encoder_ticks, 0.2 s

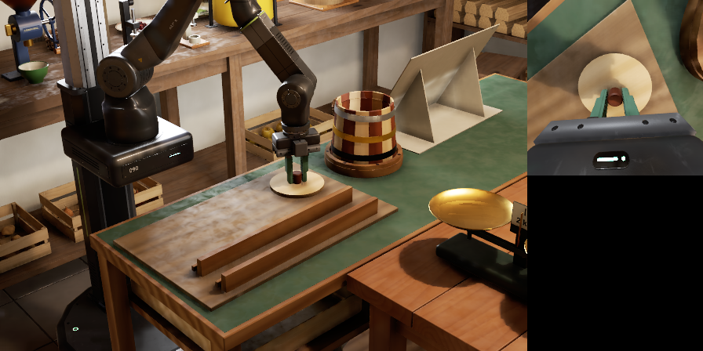R joints -32 50 91 0 39 -123, 508 202 35, 0 0 -100, 43 90 0, 25. Torso joints 496. Base. Camera 1838 -976 936, -70 56 -45, 64 77 -4
1685,2619,3083,2047,2487,653,25,496,0,0,2048

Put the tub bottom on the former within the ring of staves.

1685,2619,3082,2047,2490,653,0,496,0,0,2048
